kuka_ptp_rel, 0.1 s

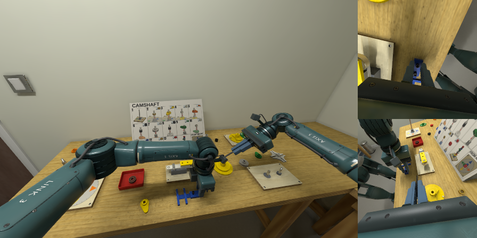R joints 65 54 -58 74 -53 88 -80, 500 -242 964, -12 81 -58, 99 14 -1, 4. L joints 80 -1 -92 83 -99 87 2, 408 -88 847, 0 0 -100, -99 -14 0, 17. Torso joints 354. Base. Camera 121 -1 1311, 89 -1 -46, -1 -100 0

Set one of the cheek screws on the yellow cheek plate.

R: GRIP(0.4)
L: GRIP(12.3)
